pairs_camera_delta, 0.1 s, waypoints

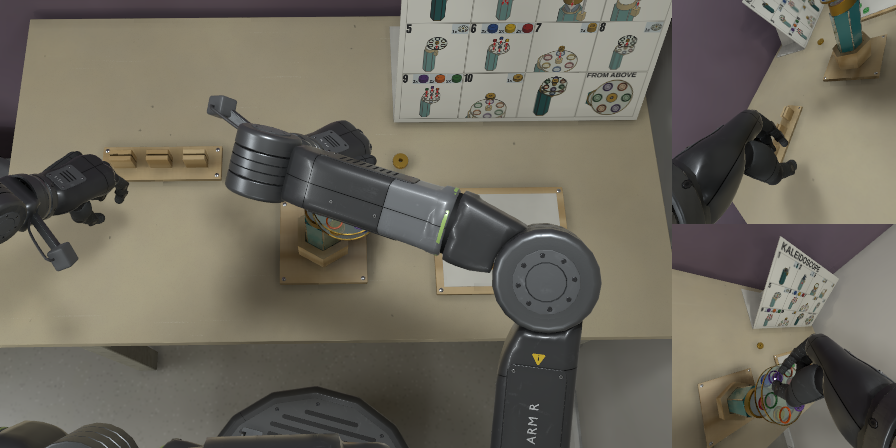R -1 -67 933, 5 38 92, 73 -64 23, 5, tips 16 32 124, 16 59 125, 6 45 63, -10 43 56, -22 42 50. L -333 -25 1015, -2 30 95, -65 72 -24, 13, tips 15 -27 125, 15 -67 125, 7 -44 74, -10 -40 66, -21 -39 60. Base. Camera 1091, 1 -31 -95

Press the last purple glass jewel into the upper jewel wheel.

R: position x=+0 y=+0 z=+0 grip=-5 thumb thumb_x=+0 thumb_y=+13 thumb_z=-4 index index_x=+1 index_y=-11 index_z=-4 middle middle_x=+0 middle_y=+0 middle_z=+0 ring ring_x=+0 ring_y=+0 ring_z=+0 little little_x=+1 little_y=-1 little_z=+1 | L: position x=+0 y=+0 z=+0 rotation rx=+0.3 ry=+0.0 rz=+0.7 grip=-1 thumb thumb_x=+0 thumb_y=+0 thumb_z=-1 index index_x=+0 index_y=+1 index_z=+0 middle middle_x=+0 middle_y=+0 middle_z=+0 ring ring_x=+0 ring_y=+0 ring_z=+0 little little_x=-1 little_y=-1 little_z=-1 | base forward=+0 left=+0 turn_left=+0.0
